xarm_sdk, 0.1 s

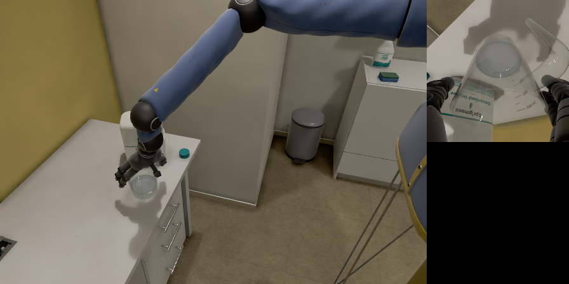R 954 -89 105, 39 -27 -88, 61 79 2, 148, tips 0 -86 177, 15 84 178, -15 84 178. Camera 462 630 923, 22 -74 -63, -96 -29 0
arm.set_servo_cartesian([954.0, -89.4, 105.4, 178.5, 28.4, 141.9])
arm.set_gripper_position(826)
arm.move_thumb(0.0, -86.2, 176.6)
arm.move_index(15.2, 84.2, 178.3)
arm.move_middle(-15.2, 84.3, 178.0)

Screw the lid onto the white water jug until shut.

arm.set_servo_cartesian([944.4, -82.0, 127.7, 178.5, 28.4, 141.8])
arm.set_gripper_position(767)
arm.move_thumb(0.0, -81.4, 176.4)
arm.move_index(15.2, 80.2, 178.3)
arm.move_middle(-15.2, 79.5, 177.9)
